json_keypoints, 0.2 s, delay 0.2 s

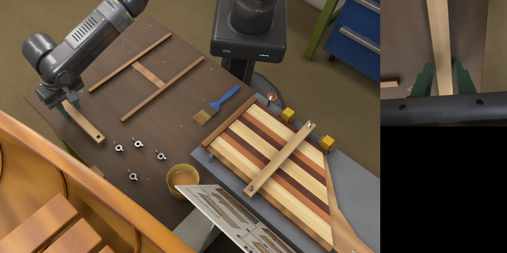R 527 -497 25, 0 0 -100, 81 -59 0, 32. Base. Camera 1040 -97 846, -52 -6 -85, -14 99 2
{"arm": {"points": [526.4, -496.9, 145.2, 505.7, -481.5, 25.1, 547.8, -512.2, 25.2]}, "base": [0.0, 0.0, 0.000]}

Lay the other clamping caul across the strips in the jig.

{"arm": {"points": [526.5, -496.6, 145.1, 518.6, -490.6, 25.0, 534.9, -502.5, 25.1]}, "base": [-0.1, -0.1, 0.000]}
